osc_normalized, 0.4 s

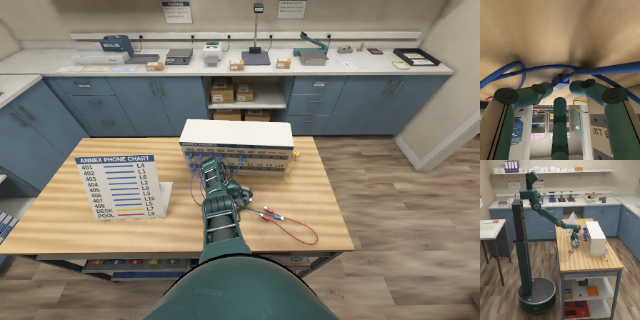R 534 -35 28, 14 -69 -71, 91 -19 37, 21, tips 0 -20 153, 20 12 153, -11 6 153. Base. Head 0 50. Camera 107 0 802, 64 0 -77, 0 -100 0

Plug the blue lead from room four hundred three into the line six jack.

[-0.003, 0.034, -0.004, -0.013, -0.023, 0.023, 0.72, 0.000, 0.000, 0.000, 0.000, 0.000, 0.000, 0.000, 0.000, 0.000, 0.000, 0.000, 0.000, 0.000, 0.000]
